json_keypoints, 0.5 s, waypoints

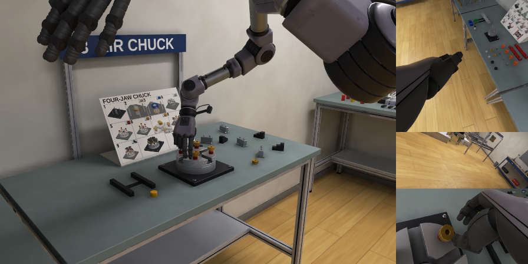R 209 -345 953, 0 0 -100, 35 94 0, 29, tips 15 27 123, 23 71 126, 5 70 125, -11 40 66, -27 37 59. L 448 331 1402, -6 -50 -87, -78 -52 35, 29, tips 55 -104 74, 30 -143 97, 5 -154 102, -20 -144 98, -44 -120 88. Base. Camera 452 823 1410, -22 -93 -30, -97 23 1
{"right": {"points": [209.1, -344.4, 1073.1, 200.6, -367.6, 953.2, 217.6, -322.0, 953.0], "thumb": [14.9, 27.1, 123.4], "index": [22.6, 71.0, 125.8], "middle": [5.0, 70.5, 124.9], "ring": [-11.3, 40.2, 65.6], "little": [-27.0, 37.5, 59.5]}, "left": {"points": [454.3, 390.5, 1506.3, 428.5, 318.0, 1411.0, 466.8, 343.9, 1393.7], "thumb": [55.2, -103.9, 74.1], "index": [30.3, -143.0, 96.7], "middle": [5.0, -153.6, 102.1], "ring": [-20.1, -144.3, 97.9], "little": [-43.8, -119.8, 88.3]}, "base": [0.0, 0.0, 0.000]}

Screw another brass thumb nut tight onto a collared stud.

{"right": {"points": [182.3, -356.3, 1072.2, 172.7, -381.6, 952.3, 191.2, -331.6, 952.2], "thumb": [14.5, 22.6, 124.7], "index": [23.0, 71.0, 125.8], "middle": [5.0, 70.7, 124.8], "ring": [-11.5, 40.2, 65.7], "little": [-27.2, 37.3, 58.8]}, "left": {"points": [453.8, 390.4, 1506.0, 428.0, 318.0, 1410.6, 466.2, 343.7, 1393.4], "thumb": [55.2, -103.9, 74.2], "index": [30.7, -142.6, 97.5], "middle": [5.0, -153.3, 102.3], "ring": [-19.9, -144.2, 98.2], "little": [-44.5, -121.9, 85.4]}, "base": [-0.2, 0.0, 0.000]}
